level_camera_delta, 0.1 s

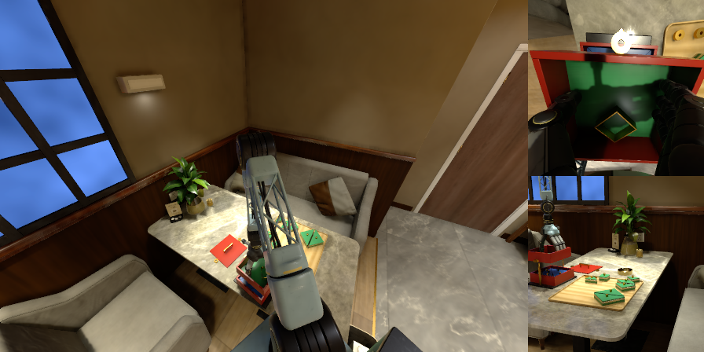R -38 980 573, 0 100 0, 62 0 79, 132, tips 0 -73 178, 30 82 179, 0 82 179, -30 82 179. Base. Camera 1172, 0 55 84, 100 0 0

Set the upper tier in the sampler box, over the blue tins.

R500501500500500500521t500460482i500521491m500522490r500522490
